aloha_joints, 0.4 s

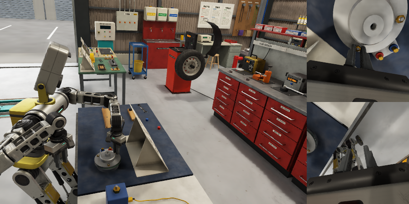R joints 106 87 -73 132 -66 114 -110, 263 -332 231, 0 0 -100, -35 -94 0, 29. L joints 84 10 -86 85 84 -92 -48, 438 -18 71, -1 0 -100, -84 54 0, 12. Torso joints 398. Base. Camera 657 -1073 886, -2 91 -41, 100 5 6
[1.461, 0.176, -1.502, 1.490, 1.464, -1.613, -0.834, 0.11, 1.857, 1.523, -1.277, 2.296, -1.151, 1.985, -1.925, 0.27, 0.398, 0.000, 0.000, 0.000]

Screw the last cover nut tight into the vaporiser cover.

[1.465, 0.178, -1.509, 1.491, 1.467, -1.609, -1.498, 0.24, 1.858, 1.522, -1.276, 2.295, -1.150, 1.986, -1.924, 0.27, 0.398, 0.000, 0.000, 0.000]
